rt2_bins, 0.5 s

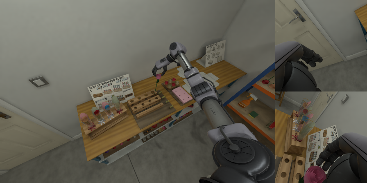R 495 -622 455, 1 1 -100, 69 72 2, 38, tips 15 20 124, 23 73 125, 5 73 126, -12 41 59, -27 39 53. L 476 358 333, 0 0 -100, -100 0 0, 96, tips 15 12 123, 26 -105 124, 5 -106 125, -16 -106 122, -40 -102 103. Base. Head -48 52. Camera 210 -56 1024, 41 -46 -79, -74 -67 0

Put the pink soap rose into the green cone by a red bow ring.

0 162 190 158 128 129 131 193 128 128 128 128 128 128 128 128 128 128 128 128 128 128 128 128 128 128 128 128 128 0 128 128 128 128 128 128 128 128 128 128 128 128 128 128 128 128 128 128 128 128
